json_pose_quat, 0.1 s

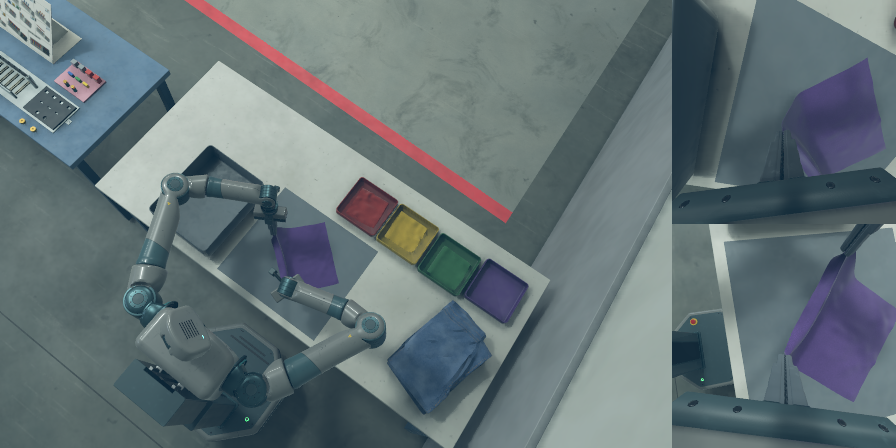R 450 -64 891, 12 19 -97, 95 -31 6, 1. L 614 131 892, -16 -16 -97, 48 -87 6, 2. Base. Camera 131 -421 2976, 30 16 -94, 59 -81 5
{"right": {"position": [0.450, -0.064, 0.891], "rotation": [0.040, -0.802, -0.587, -0.105], "gripper": 0.001}, "left": {"position": [0.614, 0.131, 0.892], "rotation": [0.057, 0.963, 0.245, -0.098], "gripper": 0.002}, "base": [0.000, 0.000, 0.000]}

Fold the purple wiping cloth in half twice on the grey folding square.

{"right": {"position": [0.464, -0.076, 0.902], "rotation": [0.069, -0.846, -0.518, -0.109], "gripper": 0.000}, "left": {"position": [0.628, 0.120, 0.904], "rotation": [0.041, 0.938, 0.323, -0.121], "gripper": 0.003}}
